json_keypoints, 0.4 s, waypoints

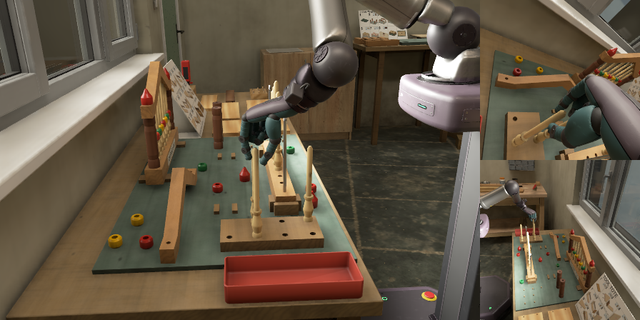R 533 196 219, 15 -9 -98, 85 -50 18, 8, tips 15 30 124, 16 63 126, 6 44 74, -10 40 66, -21 39 59. Base. Camera 583 987 510, -2 -94 -35, -100 3 -3
{"arm": {"points": [515.2, 206.9, 337.0, 521.2, 202.9, 216.4, 545.1, 188.7, 221.4], "thumb": [15.2, 30.0, 124.4], "index": [15.6, 63.0, 125.9], "middle": [6.2, 43.6, 74.0], "ring": [-9.8, 40.2, 66.0], "little": [-21.1, 38.9, 59.4]}, "base": [0.0, 0.0, 0.000]}

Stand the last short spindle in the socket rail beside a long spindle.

{"arm": {"points": [515.3, 206.9, 337.1, 524.8, 200.8, 217.2, 541.7, 190.7, 220.7], "thumb": [15.1, 35.2, 124.4], "index": [16.5, 53.7, 126.0], "middle": [5.7, 43.8, 73.2], "ring": [-9.9, 40.1, 66.1], "little": [-21.0, 39.1, 58.6]}}
